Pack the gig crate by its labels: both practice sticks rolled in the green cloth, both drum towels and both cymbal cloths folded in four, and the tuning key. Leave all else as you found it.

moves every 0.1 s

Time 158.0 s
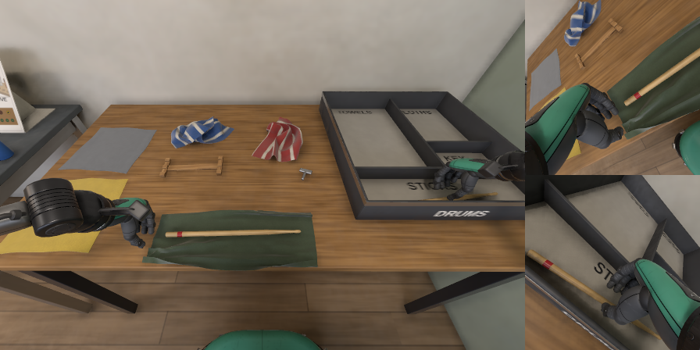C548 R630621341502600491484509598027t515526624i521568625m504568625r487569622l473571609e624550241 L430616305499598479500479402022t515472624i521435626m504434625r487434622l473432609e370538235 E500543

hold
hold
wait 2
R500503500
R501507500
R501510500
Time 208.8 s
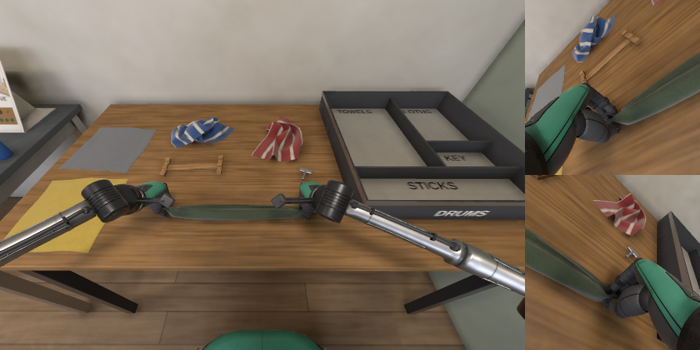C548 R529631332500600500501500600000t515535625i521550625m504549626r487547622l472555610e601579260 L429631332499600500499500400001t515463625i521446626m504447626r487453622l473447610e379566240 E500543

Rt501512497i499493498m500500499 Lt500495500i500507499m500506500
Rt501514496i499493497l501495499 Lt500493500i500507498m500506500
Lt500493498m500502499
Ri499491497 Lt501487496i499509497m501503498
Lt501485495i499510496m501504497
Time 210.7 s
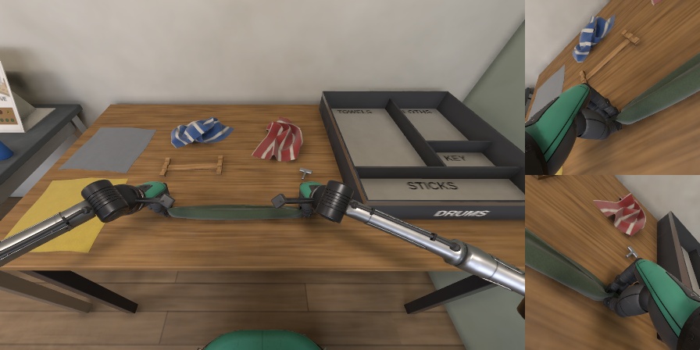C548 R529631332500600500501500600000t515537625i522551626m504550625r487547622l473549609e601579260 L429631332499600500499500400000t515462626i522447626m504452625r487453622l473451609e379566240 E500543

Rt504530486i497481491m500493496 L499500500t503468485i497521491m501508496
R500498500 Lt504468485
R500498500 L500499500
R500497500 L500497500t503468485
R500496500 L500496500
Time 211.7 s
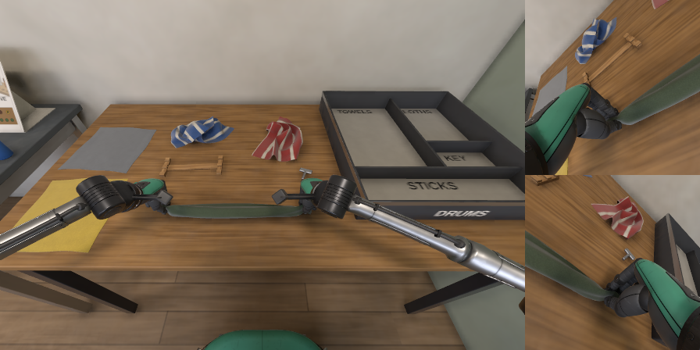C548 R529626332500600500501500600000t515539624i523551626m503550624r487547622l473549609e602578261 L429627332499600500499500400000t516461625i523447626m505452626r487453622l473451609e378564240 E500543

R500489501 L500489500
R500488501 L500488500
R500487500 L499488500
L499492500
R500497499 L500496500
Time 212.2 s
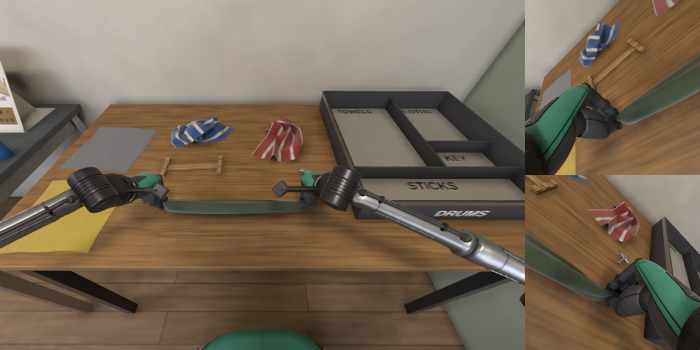C548 R529621332500600500501500600000t515539624i523551626m503550624r487547622l473549609e602577262 L429622332499600500499500400000t516461625i523447626m505452626r487453622l473451609e377562240 E500543

R500499500
hold
hold
R500500500
R500499500 L500499500
R501493502 L500493503
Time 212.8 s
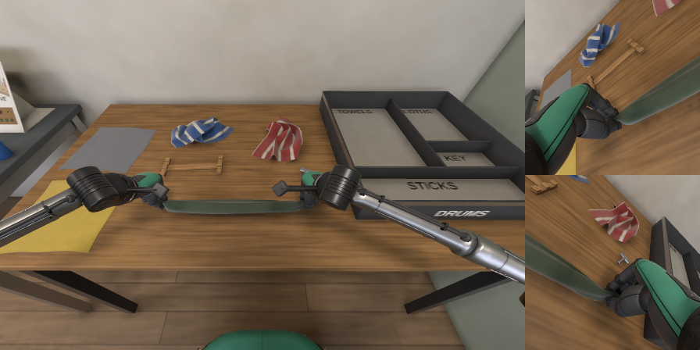C548 R529621332500600500501500600000t515539624i523551626m503550624r487547622l473549609e602577262 L429622332499600500499500400000t516461625i523447626m505452626r487453622l473451609e377562240 E500543

R502486504500499499500 L501486506
R502482506 L502483507500500501500
R502483507500500499500 L503484506
R503484506500500499500 L504484506500500502500
R504484506500500498500 L504484506
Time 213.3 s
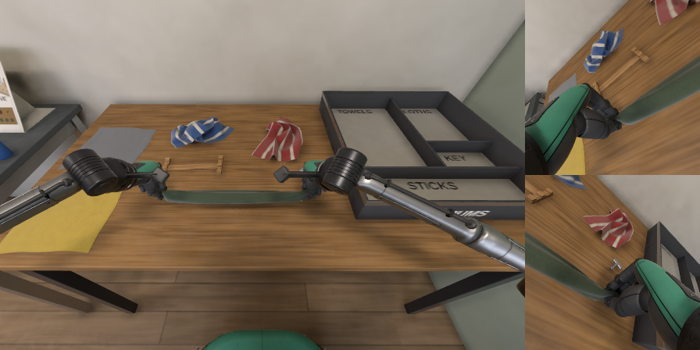C548 R531613335502600500500500600000t515539624i523551626m503550624r487547622l473549609e602575264 L430614336498600500500500400000t516461625i523447626m505452626r487453622l473451609e378563243 E500543

R504485506 L504485506
R504486506 L505486506500500501500
R506486506500500499500 L506486506500500502500
R509486506500500498500 L508486506
R511486507500500498500 L511486506500500502500
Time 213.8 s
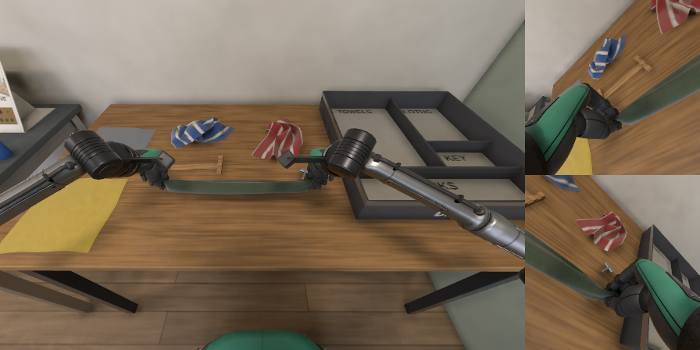C548 R534606338504600500500500600000t515539624i523551626m503550624r487547622l473549609e602572267 L433607339495600500499500400000t516461625i523447626m505452626r487453622l473451609e380565248 E500543

R513486508500500498500 L513486507
R515487508 L516485508500500502500
R517487508500500498500 L517485508
R518488507e509488499 L519487506500500502500
R519489506500500498500 L519489505
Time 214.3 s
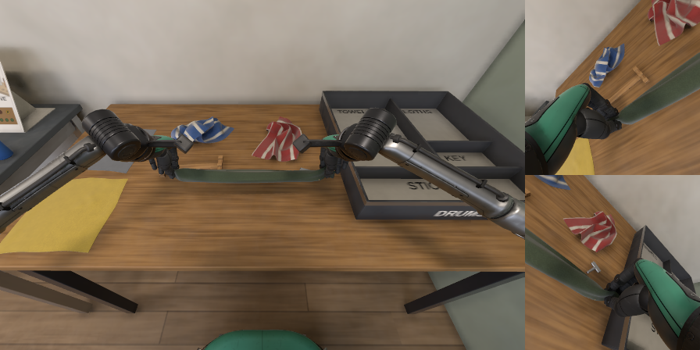C548 R542599342507600500500500600000t515539624i523551626m503550624r487547622l473549609e605568267 L442600342492600500500500400000t516461625i523447626m505452626r487453622l473451609e386569256 E500543

R519492504 L519491504500500502500
R520494504500500499500 L519493504
R520496502500500499500 L520496503
R520497502 L520499502500500501500
R520498500500500499500 L520499501
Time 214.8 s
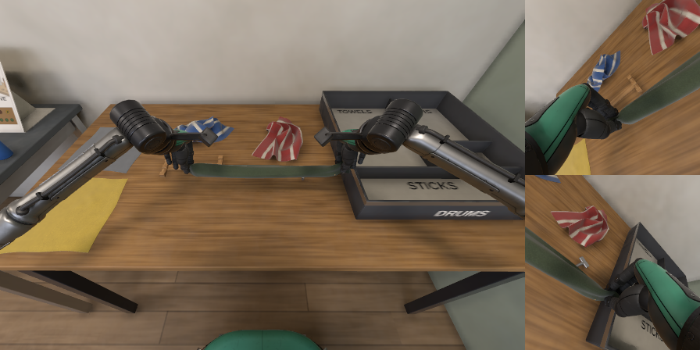C548 R552597343509600500500500600000t515539624i523551626m503550624r487547622l473549609e610564263 L451598344490600500500500400000t516461625i523447626m505452625r487453622l473451609e393573264 E500543

R521498500500500499500 L520499501
R521499500500500498500 L521498501500500501500
R522499501 L522498501
R523499501 L523498501500500501500e515501514
R524498502 L523498501
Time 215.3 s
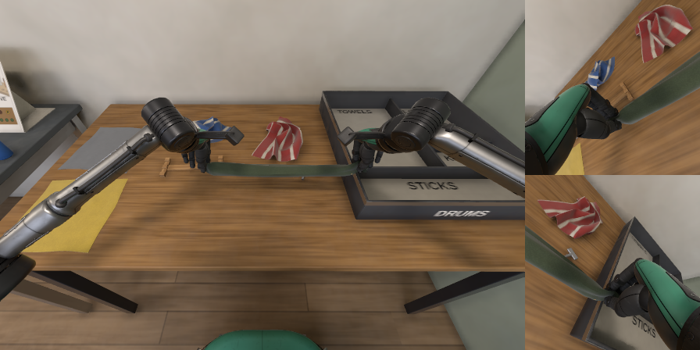C548 R563597344511599500500500600000t515539624i523551626m503550624r487547622l473549609e615560258 L462597344489599500500500400000t516461625i523447626m505452625r487453622l473451609e401575271 E500543

R525498502500500499500 L524498500500501501500
R525499502 L524499500500500501500
R526499501500500499500 L525499500500500501500
R527498501500500499500 L525499501
R527498500 L525500500500500501500
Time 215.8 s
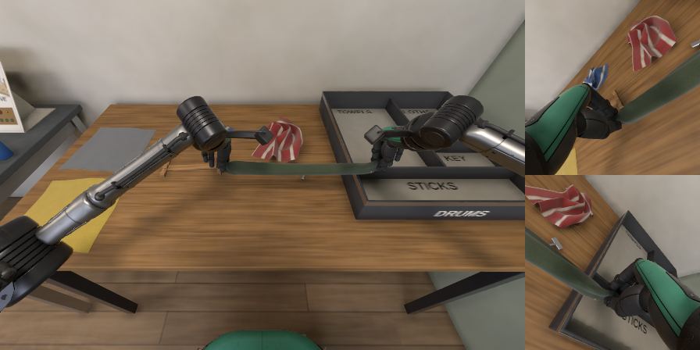C548 R574596345512599500500500600000t515539624i523551626m503550624r487547622l473549609e620555252 L473597344488599500500500400000t516461625i523447626m505452625r487453622l473451609e411577277 E500543

R527499499500500499500 L526500500
R528500499 L526500500500500501500
R528500500 L527500500
R528500500 L528500500
R529499500500500499500 L530500500
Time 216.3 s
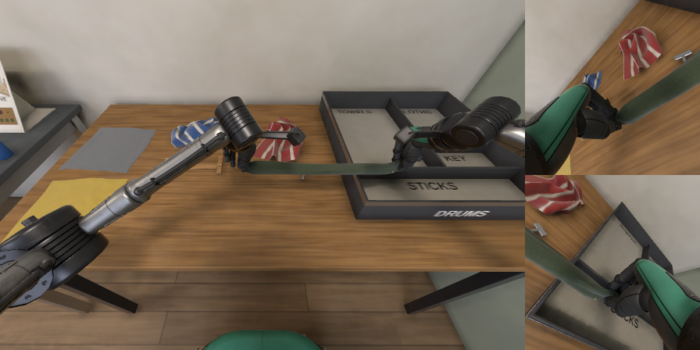C548 R589596344513599500500500600000t515539624i523551626m503550624r487547622l473549609e623549245 L489597345486599500500500400000t516461625i523447626m505452625r487453622l473451609e422577282 E500543

R530499500 L531499500
R528499500 L529498499501500501500
R519499500 L519499499
Le504497504
hold
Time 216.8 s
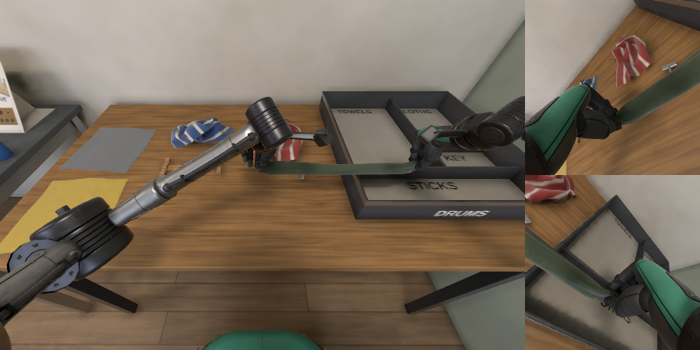C548 R599596344514599500500500600000t515539624i523551626m503550624r487547622l473549609e625544241 L498597344485599500500500400000t516461625i523447626m505452625r487453622l473451609e431577286 E500543

hold
hold
hold
hold
hold
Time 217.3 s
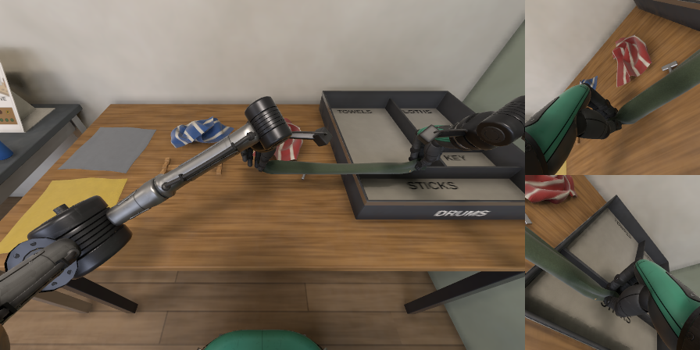C548 R599596344514599500500500600000t515539624i523551626m503550624r487547622l473549609e625544241 L498597344486599500500500400000t516461625i523447626m505452625r487453622l473451609e431576286 E500543

hold
L500500499
hold
hold
L500499500 B500499500
B500498500
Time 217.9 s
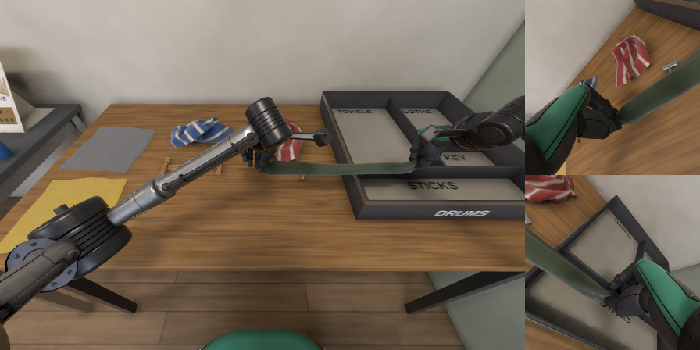C548 R599596344514599500500500600000t515539624i523551626m503550624r487547622l473549609e625544241 L498597344486599500500500400000t516461625i523447626m505452625r487453622l473451609e431576286 E500543

hold
B500498500
B500497500
B500496500
B500496500
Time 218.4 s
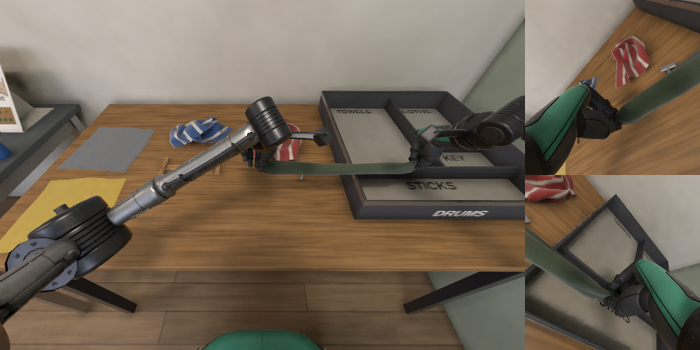C548 R599596344514599500500500600000t515539624i523551626m503550624r487547622l473549609e625544241 L498597344486599500500500400000t516461625i523447626m505452625r487453622l473451609e431576286 E500543

B500496500
B500496500
B500496500
B500495500
B500495500
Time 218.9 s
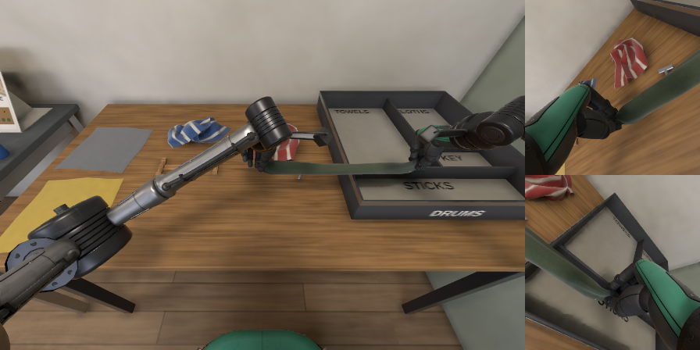C548 R599596344514599500500500600000t515539624i523551626m503550624r487547622l473549609e625544241 L498597344486599500500500400000t516461625i523447626m505452625r487453622l473451609e431576286 E500543

B500495500
B500495500
B500494500
B500494500
B500494500
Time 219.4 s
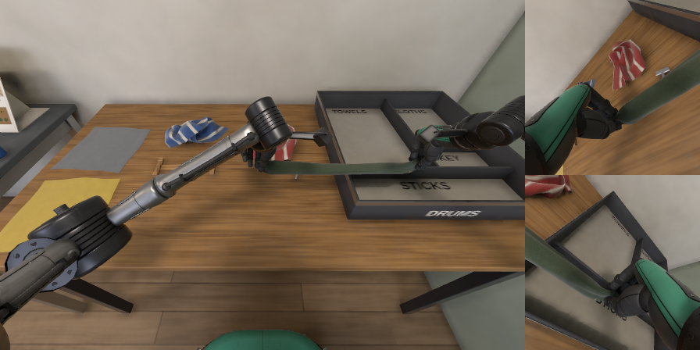C548 R599596344514599500500500600000t515539624i523551626m503550624r487547622l473549609e625544241 L498597344486599500500500400000t516461625i523447626m505452625r487453622l473451609e431576286 E500543

B500494500
B500494500
B500494500
B500494500
B500494500
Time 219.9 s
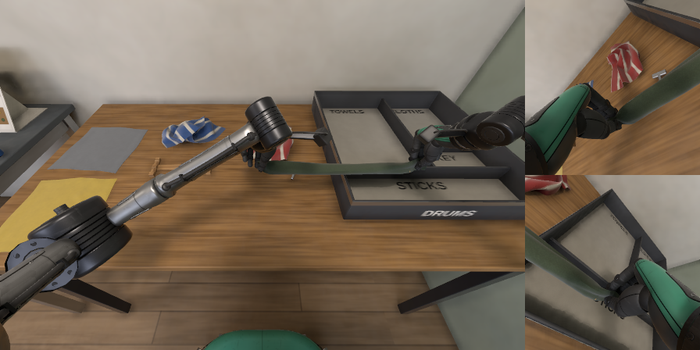C548 R599596344514599500500500600000t515539624i523551626m503550624r487547622l473549609e625544241 L498597344486599500500500400000t516461625i523447626m505452625r487453622l473451609e431576286 E500543

B500495500
B500495500
B500495500
B500495500
B500495500
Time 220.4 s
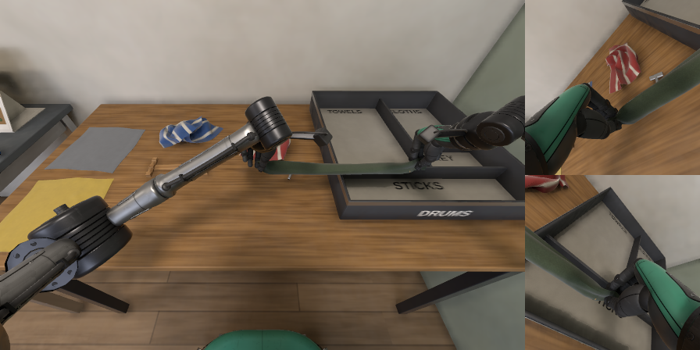C548 R599596344514599500500500600000t515539624i523551626m503550624r487547622l473549609e625544241 L498597344486599500500500400000t516461625i523447626m505452625r487453622l473451609e431576286 E500543

B500495500
B500495500
B500496500
B500496500
B500497500
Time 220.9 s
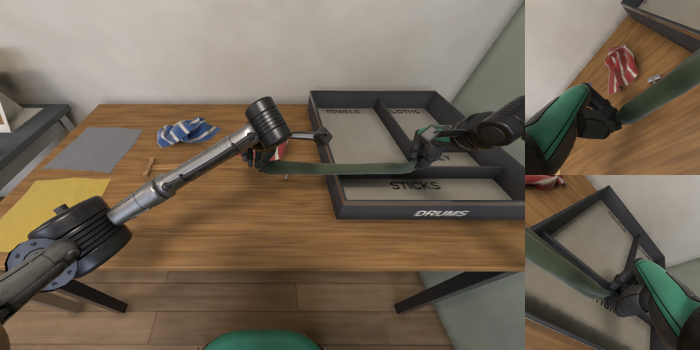C548 R599596344514599500500500600000t515539624i523551626m503550624r487547622l473549609e625544241 L498597344486599500500500400000t516461625i523447626m505452625r487453622l473451609e431576286 E500543

B500497500
B500497500
hold
B500498500
hold
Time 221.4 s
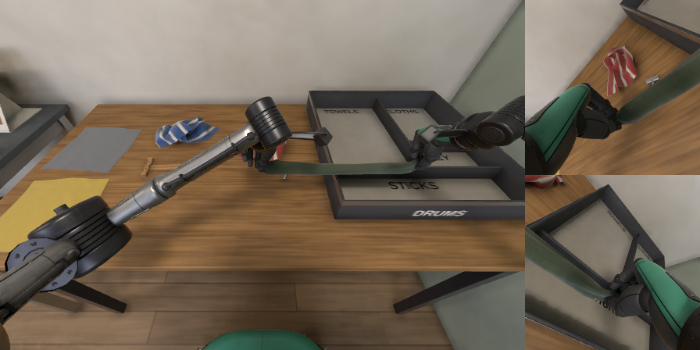C548 R599596344514599500500500600000t515539624i523551626m503550624r487547622l473549609e625544241 L498597344486599500500500400000t516461625i523447626m505452625r487453622l473451609e431576286 E500543

hold
hold
hold
B500499500
hold
B500498500
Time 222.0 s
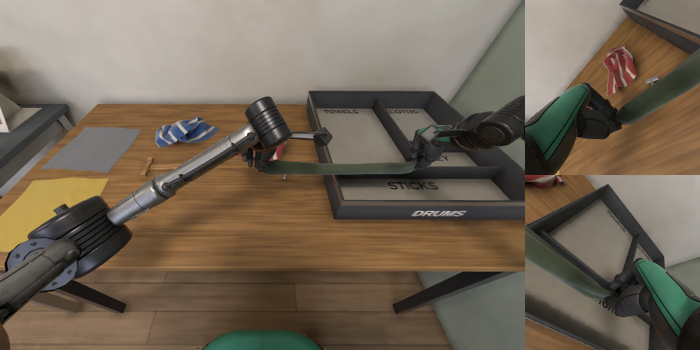C548 R599596344514599500500500600000t515539624i523551626m503550624r487547622l473549609e625544241 L498597344486599500500500400000t516461625i523447626m505452625r487453622l473451609e431576286 E500543

hold
B500498500
B500498499
B500497500
B500496500
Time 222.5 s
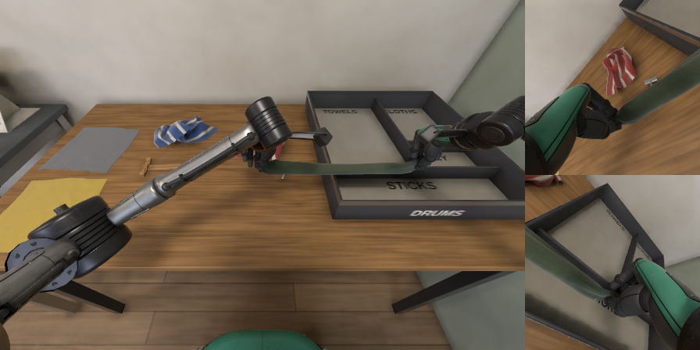C548 R599596344514599500500500600000t515539624i523551626m503550624r487547622l473549609e625544241 L498597344486599500500500400000t516461625i523447626m505452625r487453622l473451609e431576286 E500543

B500496500
B500496500
B500496500
B500495500
B500495500
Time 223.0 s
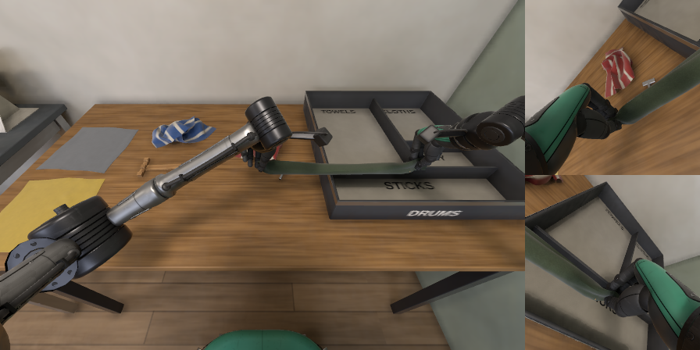C548 R599596344514599500500500600000t515539624i523551626m503550624r487547622l473549609e625544241 L498597344486599500500500400000t516461625i523447626m505452625r487453622l473451609e431576286 E500543

B500495500
B500494500
B500494500
B500494500
B500495500
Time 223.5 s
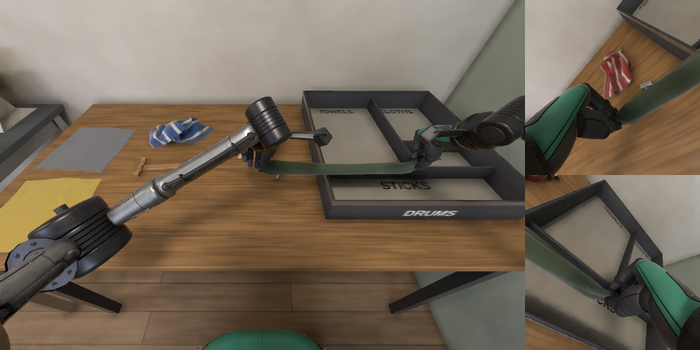C548 R599596344514599500500500600000t515539624i523551626m503550624r487547622l473549609e625544241 L498597344486599500500500400000t516461625i523447626m505452625r487453622l473451609e431576286 E500543

B500494500
B500494500
B500494500
B500494500
B500494500
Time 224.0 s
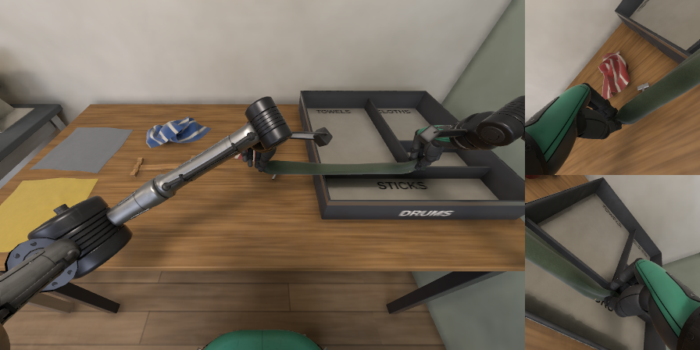C548 R599596344514599500500500600000t515539624i523551626m503550624r487547622l473549609e625544241 L498597344486599500500500400000t516461625i523447626m505452625r487453622l473451609e431576286 E500543

B500494500
B500495500
B500495500
B500495500
B500495500
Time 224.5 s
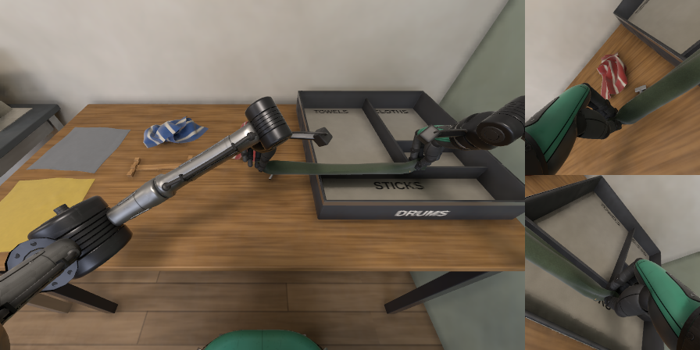C548 R599596344514599500500500600000t515539624i523551626m503550624r487547622l473549609e625544241 L498597344486599500500500400000t516461625i523447626m505452625r487453622l473451609e431576286 E500543

B500495500
B500496500
B500496500
B500496500
hold
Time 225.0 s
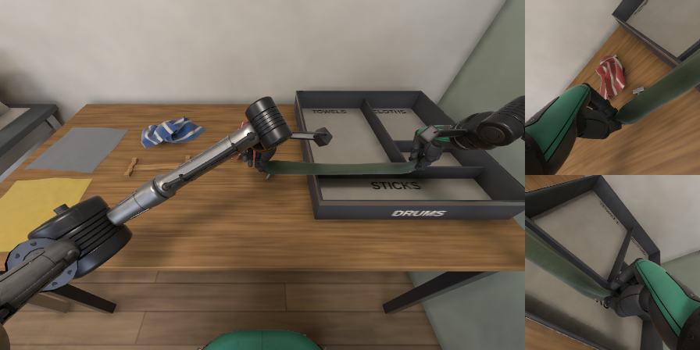C548 R599596344514599500500500600000t515539624i523551626m503550624r487547622l473549609e625544241 L498597344486599500500500400000t516461625i523447626m505452625r487453622l473451609e431576286 E500543

B500497500
hold
B500498500
B500499499
hold
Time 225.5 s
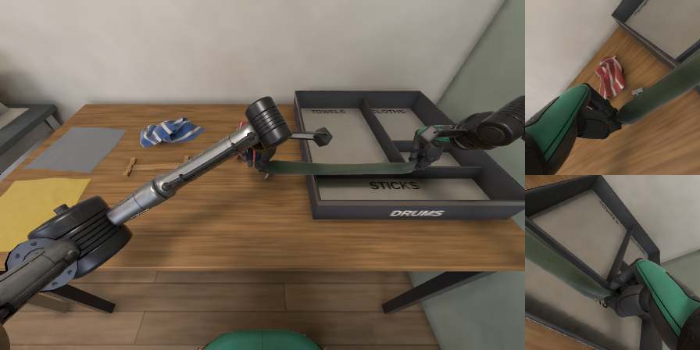C548 R599596344514599500500500600000t515539624i523551626m503550624r487547622l473549609e625544241 L498597344486599500500500400000t516461625i523447626m505452625r487453622l473451609e431576286 E500543

B500499500
hold
hold
hold
B500499500
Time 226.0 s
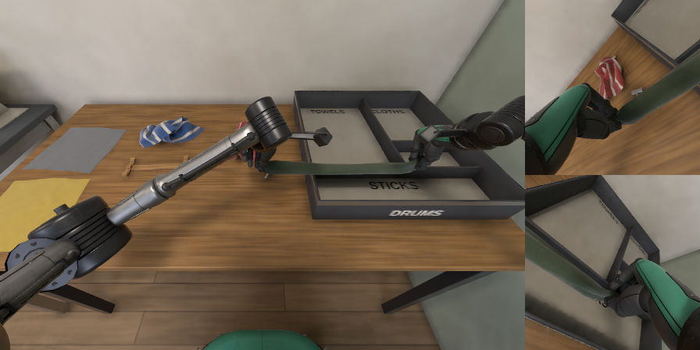C548 R599596344514599500500500600000t515539624i523551626m503550624r487547622l473549609e625544241 L498597344486599500500500400000t516461625i523447626m505452625r487453622l473451609e431576286 E500543

B500498500
B500497500
hold
B500497500
B500497500
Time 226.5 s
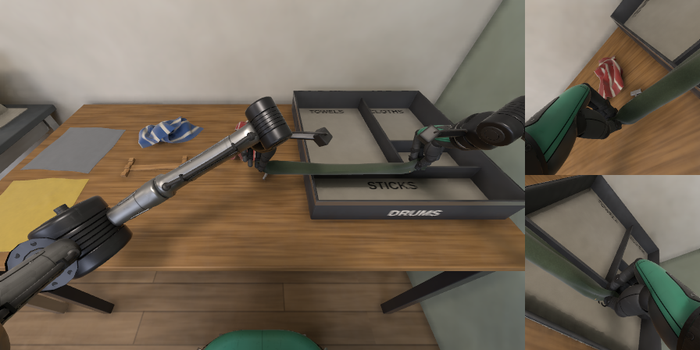C548 R599596344514599500500500600000t515539624i523551626m503550624r487547622l473549609e625544241 L498597344486599500500500400000t516461625i523447626m505452625r487453622l473451609e431576286 E500543

B500496500
B500496500
B500495500
B500495500
B500495500
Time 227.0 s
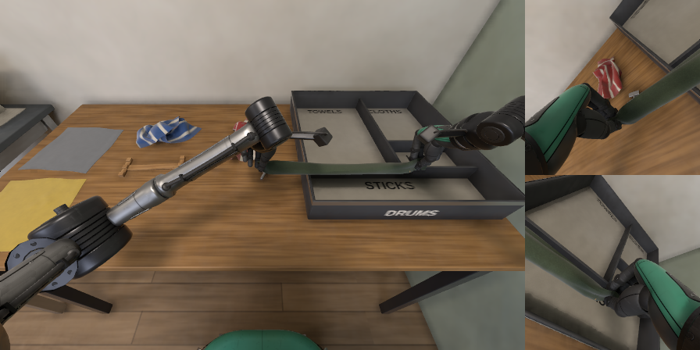C548 R599596344514599500500500600000t515539624i523551626m503550624r487547622l473549609e625544241 L498597344486599500500500400000t516461625i523447626m505452625r487453622l473451609e431576286 E500543

B500495500
B500495500
B500495500
B500494500
B500494500
